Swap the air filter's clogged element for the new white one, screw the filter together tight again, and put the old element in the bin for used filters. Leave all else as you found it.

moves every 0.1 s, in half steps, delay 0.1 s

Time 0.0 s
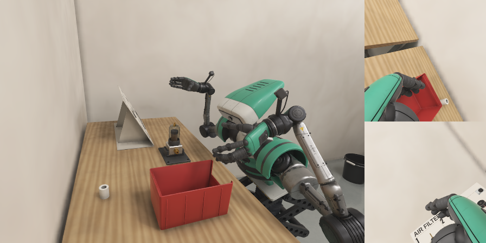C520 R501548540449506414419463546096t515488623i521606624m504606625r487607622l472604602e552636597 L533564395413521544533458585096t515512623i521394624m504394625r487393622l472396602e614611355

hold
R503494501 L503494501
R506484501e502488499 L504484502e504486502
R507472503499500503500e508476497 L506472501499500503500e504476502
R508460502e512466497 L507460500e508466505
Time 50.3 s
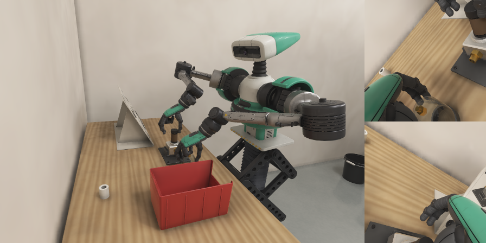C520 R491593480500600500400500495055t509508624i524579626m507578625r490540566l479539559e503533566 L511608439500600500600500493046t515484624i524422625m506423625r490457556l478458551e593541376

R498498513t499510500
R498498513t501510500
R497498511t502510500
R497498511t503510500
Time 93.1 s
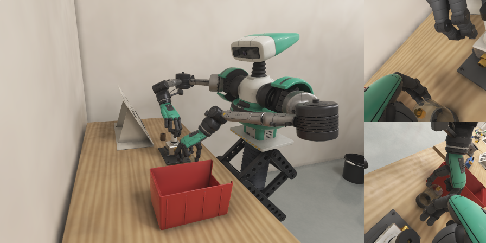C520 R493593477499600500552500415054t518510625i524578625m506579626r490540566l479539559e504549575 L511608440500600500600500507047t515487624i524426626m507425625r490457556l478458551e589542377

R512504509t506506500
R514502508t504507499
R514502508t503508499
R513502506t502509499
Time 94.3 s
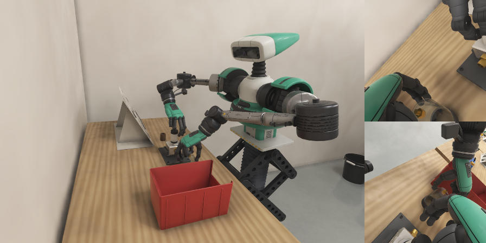C520 R498594481499600500552501414053t517510625i524578625m506579626r490540566l479539559e506549580 L511608440500600500600500507047t515487624i524426626m507425625r490457556l478458551e589542377

R515502493t497512499
R514500492t497513499
R513500490t496514499
R511500491e498494497
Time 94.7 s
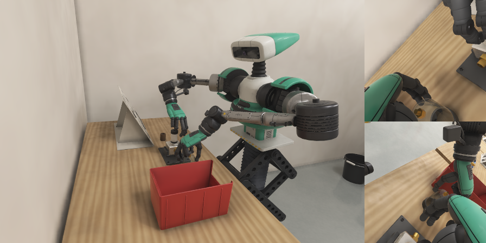C520 R500594480500600500551501414052t519511625i524578625m506579626r490540566l479539559e506549580 L511608440500600500600500507047t515487624i524426626m507425625r490457556l478458551e589542377

R503502512t494514498e506494513
R490500530t493511498
R470500521t493506498
R456502501t494500500
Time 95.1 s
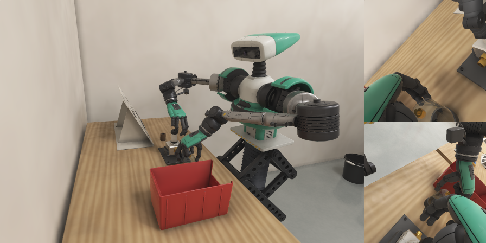C520 R498594484500600500552500414039t516524623i524578625m506579626r490540566l479539559e507548583 L511608440500600500600500507047t515487624i524426626m507425625r490457556l478458551e590541377

R467502492t495497500 Lt502479497
Rt496496500
Rt500494501
Rt503494501
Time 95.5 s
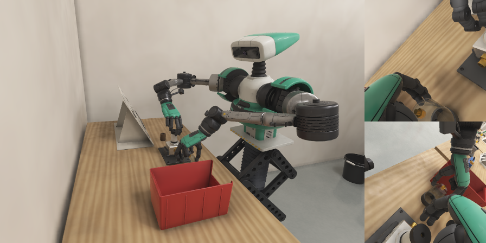C520 R494594483500600500552500415044t511519623i524578625m506579626r490540566l479539559e506549581 L511608440500600500600500507047t515487624i524426626m507425625r490457556l478458551e589541377

R501500502
Rt503498500
Rt501507500i500494500m500494500
R500500500500502500500t501512500i500489500m500488500 L500500500
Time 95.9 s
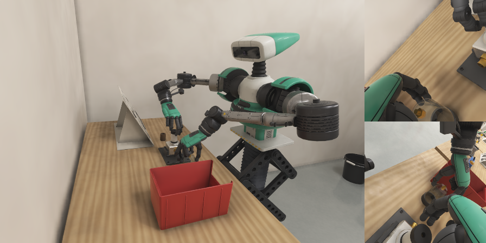C520 R494594483500600500552500415046t515516624i524577625m506578626r490540566l479539559e506549581 L511608440500600500600500507047t515487624i524426626m507425625r490457556l478458551e589541377

R500500500500504500500t500512500i500488500m500488500
R500500500500506500500t500503500i499499500m500498499
R502500499500516500500t501511497i499497498m500498497r500500498l500500498
R500500500500530500500t503523493i498491497m500492496r500500497
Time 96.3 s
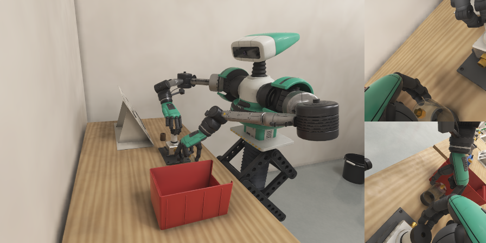C520 R494594483500600500546500411032t514523624i524570625m506570625r490540566l479539559e507549582 L511608440500600500600500507047t515487624i524426626m507425625r490457556l478458551e589541377

R502498499500530500500t504528490i498488496m499489495l501500497
R502498499500516500500t504527491m499489496r500500497
Rt504529490i498485496m499487496r500500497l501501497
Rm500487496
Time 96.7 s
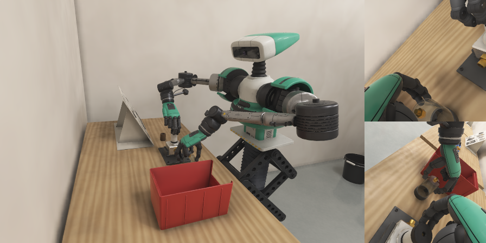C520 R494594483500600500534500406028t514525624i523569625m506568624r491540562l480539556e508548584 L511608440500600500600500507047t515487624i524426626m507425625r490457556l478458551e589541377

Rr500500497l500500498
R501498497500510500500l500500498
R501498497500526500500m500488496r499500497l500500498e507486515
R502498499501538502500t504528491i499487497m500489497
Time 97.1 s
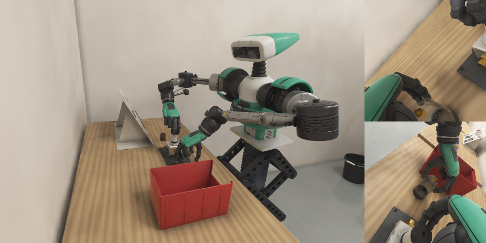C520 R494594483500600500525500403028t514525624i523568625m506568624r490540559l479540553e509547586 L511608440500600500600500507047t515487624i524426626m507425625r490457556l478458551e589542377

R502498499501542502500
R501498497498542501500t504526492i499488497m500490496r500501499l500501499
R501498497498542501500t505525492m500490496
R501498497500542500500t505524493i498490498m500491497
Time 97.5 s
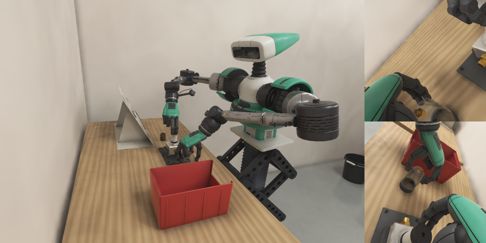C520 R494594483500600500495500400028t513524624i524568625m506568625r490541557l479541552e511545590 L511608440500600500600500507047t515487624i524426626m507425625r490457556l478458551e589542377

R501498497501542502500t504523493m500492497r500501499l500501499
R501498497501542502500t504522493i498491497
R501498497500542500500t504522494r500501499e500486496 Lt503480497
R501498497500544500500t504521494r500502499
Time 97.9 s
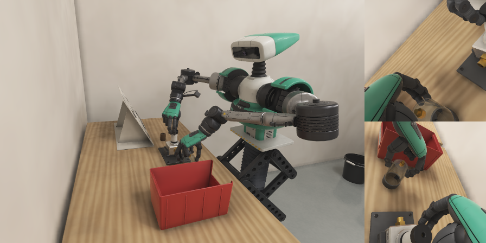C520 R494594483501600500465500406029t514524624i523568625m506567624r490542556l478541551e511543590 L511608440500600500600500507047t515487624i524426626m507425625r490457556l478458551e589542377

R501498497501544502500t505524493
R501498497501542502500t505525493i499490498m499491497
R501498497501542502500t505526492i499489498
R500498496501542502500
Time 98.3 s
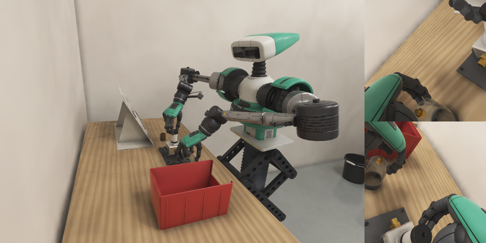C520 R494594483500600500438500422029t514524624i524568625m506567624r490543556l478542551e510542588 L511608440500600500600500507047t516487624i524426626m507425625r490457556l478458551e589541377

R500498496500542500500i499489497
R500498496500542500500t505525492e486490473
R500498496501542502500t505524493i499490497
R500498496501542502500
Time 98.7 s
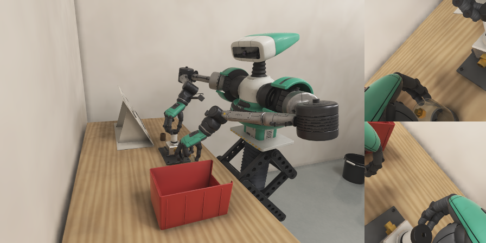C520 R494594483501600500417500445028t513524624i524568625m505567624r490543556l478542551e507541583 L511608440500600500600500507047t516487624i524426626m507425625r490457556l478458551e589542377

R498498497501542502500 Lt501479497
R498498497501544502500i498491497m500492497
R498498497501544502500t507523493e485490453
R498498497500542500500
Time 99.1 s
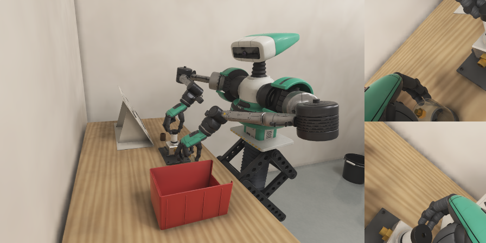C520 R494594483500600499405500469028t512524624i524568625m506567624r490543556l478542551e505540577 L511608440500600500600500507047t516487625i524426626m507425625r490457556l478458551e589542377

R498498497502542499500t507524493
R498498497503534501500t508525493i499490498m500491497
R498496497501518502500
hold
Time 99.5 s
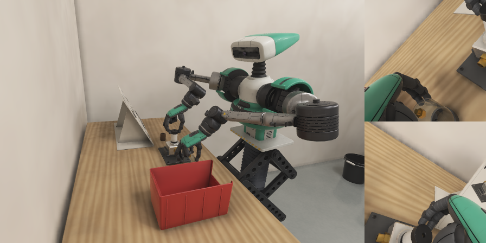C520 R494594483500600500400500495028t512524624i524568625m506568625r490543556l478542551e503539569 L511608440500600500600500507047t516487624i524426626m507425625r490457556l478458551e589542377

R498498497
hold
R500500500500500500500
hold
Rt509524493 Lt500479497
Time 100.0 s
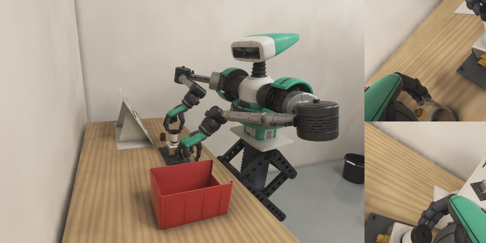C520 R495594483500600499400500495028t512524624i524568625m506568625r490543556l478542551e503540569 L511608440500600500600500507047t516487624i524426626m507425625r490457556l478458551e589542377

hold
R499498498t506514496i499494498m500494498
R498498497502496499500t501503500i500499500m500499500
R497498495502484499500t500499500i500501500m500501500
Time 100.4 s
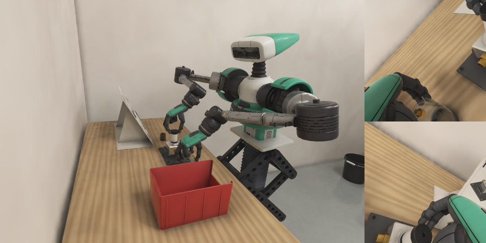C520 R494594483500600500400500494030t513523624i524568625m506568625r490543556l478542551e503540569 L511608440500600500600500507047t515487624i524426626m507425625r490457556l478458551e589542377

R498498497500466500500t500499500i500502500m500502500
R499498498500446500500t500499500i500502500m500502500
R500500500499424498500t500499500i500503500m500503500e525504574
R498500501499408498500t501494500i500507500m500507500r500498502l500499502
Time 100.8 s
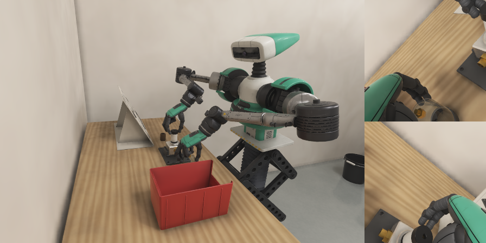C520 R494594483500600501407501464034t513520624i524570625m506570625r490543556l478542551e504540575 L511608440500600500600500507047t515487624i524426626m507425625r490457556l478458551e589542377

R499500503499402498500r500499504l500499503
R501500502499402498500t502496500r500497505l501497504
R500500500497404499500t501499500r500499506l501499505
R500500500496408498500t501501500
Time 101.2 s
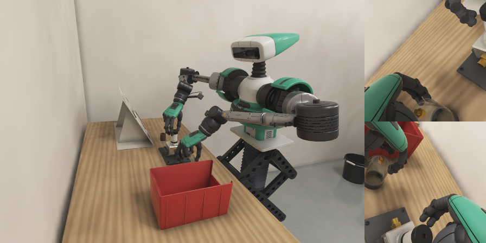C520 R494594483500600501460501408046t514515624i524577625m506577625r490540561l479539555e511543589 L511608440500600500600500507047t515487624i524426626m507425625r490457556l478458551e590542377

R498500501498410497500r500500504l500500503e497510495
R498498501499414498500
R502498499497442499500r500500502l500500502
R502500499
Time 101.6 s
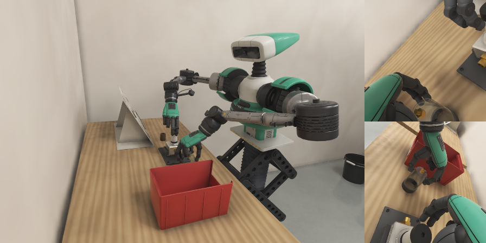C520 R494594483499600501513501401045t515516624i524577625m506577625r490540565l479539558e510545588 L511608440500600500600500507047t515487624i524426626m507425625r490457556l478458551e589541377

R500500500499496498500
hold
hold
Rt500502500i500498500m501498500
R500500500500502500500t500508500i500492500m501493500
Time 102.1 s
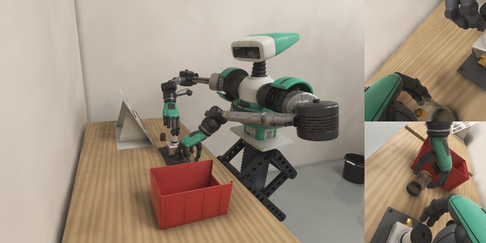C520 R494594483500600500517500402045t515516624i524577625m506577625r490540566l479539559e509546587 L511608440500600500600500507047t515487624i524426626m507425625r490457556l478458551e589542377

R500500500500506500500t500512500i500488500m500489500
R500498500500510500500t501508499i499497500m500497500
R500498500500522500500t502517496i499495499m499495498r500500497l500500498
R502498499501532502500t503528491i498490497m499491496l501500497
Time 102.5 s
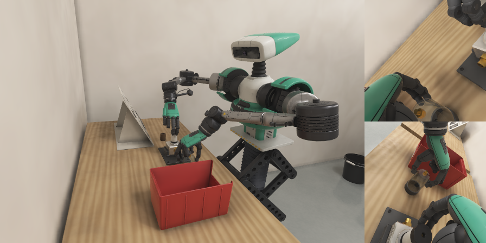C520 R494594483500600500508500400031t514523624i524570625m506569625r490540565l479539559e510546588 L511608440500600500600500507047t515487624i524426626m507425625r490457556l478458551e589542377

R502498499500524500500t504529490i499487496m499489495 Lt502480497
R501498497500510500500t506530490i498484496m500487496r500500497l501501498
Rt507530490m500486496l500500498
Rm500487496r500500497l500500498
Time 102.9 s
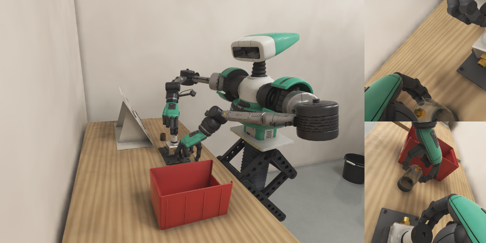C520 R494594483500600500498500400028t512525624i524568625m506568624r491540561l479540556e511545589 L511608440500600500600500507047t515487624i524426626m507425625r490457556l478458551e589542377

R501498497500504500500t507528491i498487496m500489496r499500497l500500498
R501498497500518500500t507526492i498489497m500491497l500501498
R501498497501532502500t507523493i498490497m500492497r500501497l500501498e503484505
R501498497501540502500t508522494i498491497r500501498l500501498
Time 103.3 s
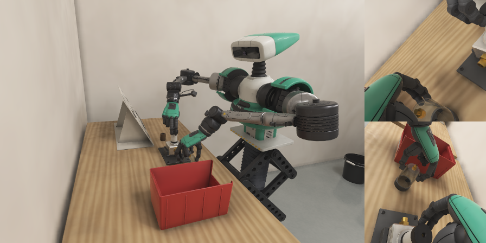C520 R494594483501600500489500401028t512524624i524567625m506568625r490540559l479540553e511545589 L511608440500600500600500507047t515487624i524426626m507425625r490457556l478458551e589542377

R499498498498540501500t508521495m499493498l500501498
R499498498498530501500t509520495i498492498r500501499
R499498498500520500500
R499498498500516500500
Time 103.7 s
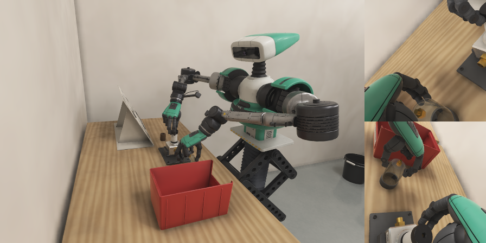C520 R494594483500600500465500406028t511524624i524567625m506568625r490542557l478541551e511543590 L511608440500600500600500507047t515487624i524426626m507425625r490457556l478458551e589542377

R500500500500496500500t510521495r499501499
hold
hold
hold
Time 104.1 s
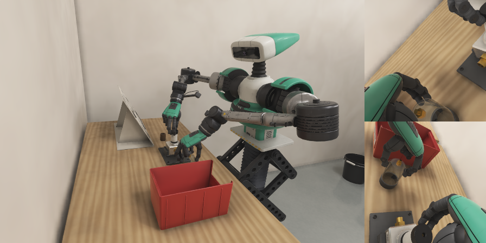C520 R494594483500600500468500405028t512524624i524568625m506568625r489542556l478542551e511543591 L511608440500600500600500507047t515487624i524426626m507425625r490457556l478458551e589542377

Rt510520494r500501500
R501500497500508500500
R501500497500522500500
R499498498500536500500t511523494i498490497m500492497
R499498498501542502500
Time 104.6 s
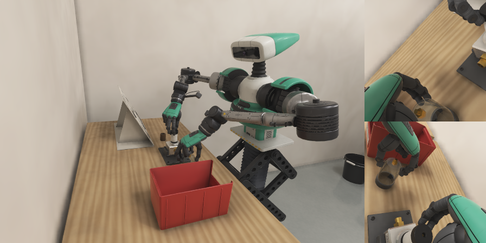C520 R494594483501600500455500411028t511524624i524568625m506568625r490543556l478542551e511543590 L511608440500600500600500507047t515487624i524426626m507425625r490457556l478458551e589542377

R501498497501538502500t512524493m500491497
R501498497498528501500
R501498497498520501500
R502500499500500500500t515523493i498490497
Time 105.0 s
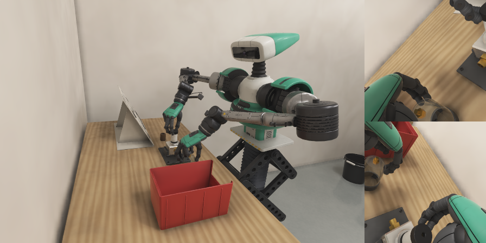C520 R494595483500600499438499422028t510525624i524568625m506567624r490543556l478542551e510542589 L511608440500600500600500507047t515487624i524426626m507425625r490457556l478458551e589542377

hold
hold
Rt515523493i498489497
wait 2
R501498497500514500500
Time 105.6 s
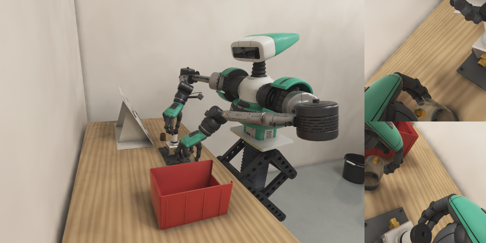C520 R494595484500600499441500419028t511525624i524568625m506567624r490543556l478542551e511543589 L511608440500600500600500507047t515487624i524426626m507425625r490457556l478458551e589542377

R501498497500530500500
R502498496500538500500
R502498496500542500500
R502498496501536502500
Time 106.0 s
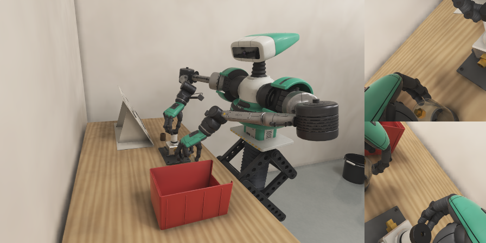C520 R494595484501600499424500435027t511525624i524568625m506566624r490543556l478542551e509542586 L511608440500600500600500507047t515487624i524426626m507425625r490457556l478458551e589542377

R504498495501524502500t515522494i497488497m499494498
R503498493500518500500
R503498493500516500500
R503498493500516500500t516520494i497489497m500496498e492490484
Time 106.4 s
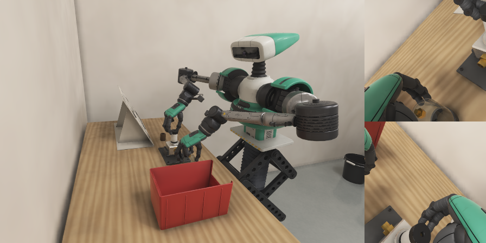C520 R494595484500600500415500447026t510525624i524568625m505564624r490543556l478542551e507542583 L511608440500600500600500507047t515487624i524426626m507425625r490457556l478458551e589542377

R505498492500516500500t515519495i498489497m500498499
R505498492500522500500
R505498492500532500500
R505498492500540500500
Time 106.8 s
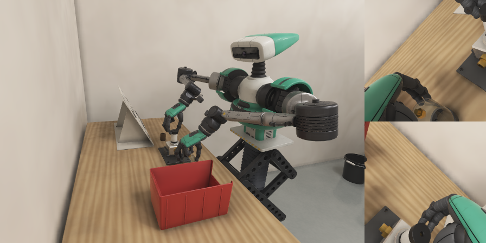C520 R494595484500600500408500461025t508526623i524568625m505565624r490543556l478542551e506541579 L511608440500600500600500507047t515487624i524426626m507425625r490457556l478458551e589542377

R504498491500544500500
R504498491501542502500
R503498489501542502500t517515496e486492455
R504498488498530501500t517513497i498490497m501499499
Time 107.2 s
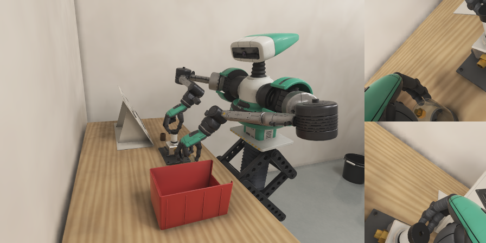C520 R494595485500600500401500490021t506529623i523568625m505563623r490543556l478542551e503541572 L511608440500600500600500507047t515487624i524426626m507425625r490457556l478458551e589542377

R503496486498514501500t517512498i498491498
Rt518511498m501500500
Rm500499500
R501500497500500500500t518510498i499492498
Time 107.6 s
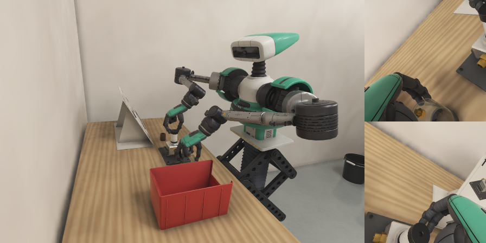C520 R494595485500600500400500495021t504529622i523567625m506563623r490543556l478542551e503540570 L511608440500600500600500507047t515487624i524426626m507425625r490457556l478458551e589542377

hold
Rm500501500
Rm500501500
hold
R503498486500498500500t508505500i500496499
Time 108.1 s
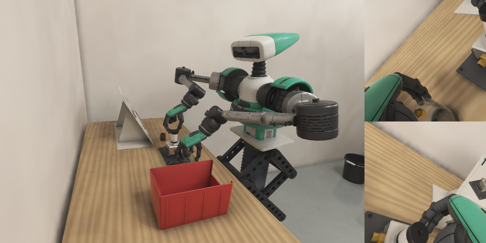C520 R494595486500600500400500495021t507530623i522567625m506563623r490543556l478542551e503540571 L511608440500600500600500507047t516487624i524426626m507425625r490457556l478458551e589542377

R503496482500496500500t499500500i500500501m500499500 Li499508498m499510498
R503496482498482501500t500499500i500501500m500501500
R503498486498464501500t503498500i500501500
R504498491499440498500t505498500i500502499m500502500
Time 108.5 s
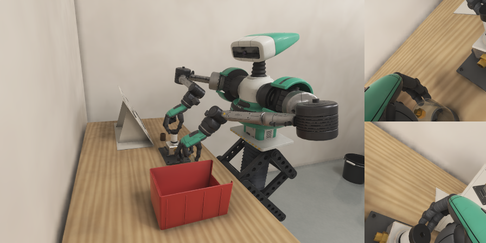C520 R494595484500600500402500481025t502527622i523569625m506565623r490543556l478542551e504541573 L511608440500600500600500507047t516487624i524426625m506425625r490457556l478458551e589541377

R503498493499418498500t505499501i500503500m500502500e526504569
R503500498499406498500t509492501i500508500m500509501r500498503l500499503
R502500499497402499500t511491501i501507500m501511501r500499503
R500500500497404499500t512490501m501511501r500498506l501498506
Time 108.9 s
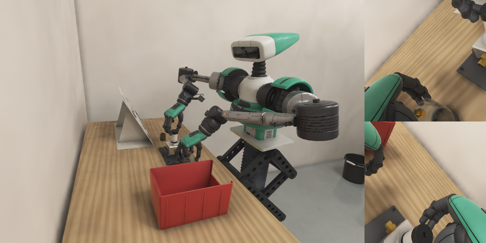C520 R495595483500600501434501425041t511519623i523576625m506574624r490542558l478541553e509542587 L511608440500600500600500507047t516487624i524426625m506425625r490457556l478458551e589542377

R498500501497406499500t505496501m501504501r500500504
R498500501499408498500t501500500l500500503
R498500501498410497500t498502500r500500502l500500502
R500498500498420497500r500500502e488510481
